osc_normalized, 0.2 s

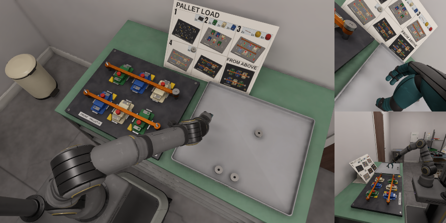R 478 -247 90, 1 0 -100, 99 -16 1, 39, tips 13 13 104, 20 65 105, 6 66 105. Base. Camera 162 -325 869, 36 26 -90, 47 -88 -7

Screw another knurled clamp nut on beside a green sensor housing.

[-0.217, -0.246, -0.034, 0.003, 0.007, -0.183, 0.01, 0.000, 0.000, 0.000, 0.000, 0.000, 0.000, 0.000, 0.000, 0.000, 0.000, 0.000, 0.000]
